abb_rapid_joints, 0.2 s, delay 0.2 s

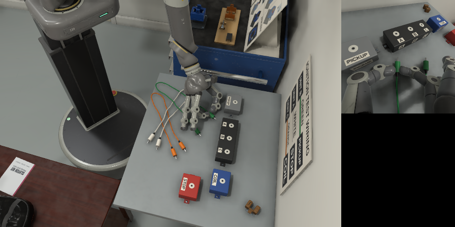R joints -33 60 5 113 -144 51 -128, 608 246 14, 71 -8 -70, 5 -98 17, 7, tips 0 -18 158, 30 115 165, 0 13 160, -30 116 165. Torso joints 906. Base. Camera 1028 -248 976, -45 32 -83, 61 79 -2
MoveAbsJ [-33.0,60.0,4.8,113.2,-143.8,51.2,-128.1], vmax, fine, tool0;
g_MoveTo 7.4;
Set_thumb [0.0,-18.1,157.5];
Set_index [30.3,114.8,164.7];
Set_middle [0.0,12.6,160.1];
Set_ring [-30.3,115.7,164.7];
Set_torso [906.1];
Set_base [0.0,0.0,0.0];

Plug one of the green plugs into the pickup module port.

MoveAbsJ [-32.4,55.3,5.5,115.7,-141.2,50.0,-130.7], vmax, fine, tool0;
g_MoveTo 0.0;
Set_thumb [0.0,-10.1,153.4];
Set_index [30.3,102.6,172.9];
Set_middle [0.0,-1.4,153.0];
Set_ring [-30.3,106.2,171.0];
Set_base [0.2,0.0,0.0];
